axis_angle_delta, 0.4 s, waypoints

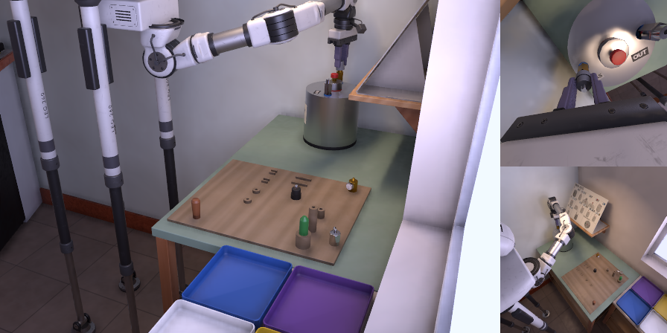R 668 450 265, 0 0 -100, -33 -95 0, 27. Base. Camera 1095 -1257 741, -37 81 -46, 91 41 0

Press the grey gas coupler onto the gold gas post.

position: 0.1 -0.1 -0.8; rotation: -0.14 -0.98 0.13 0.1; gripper: 1.6
base: 0.0 0.0 0.0
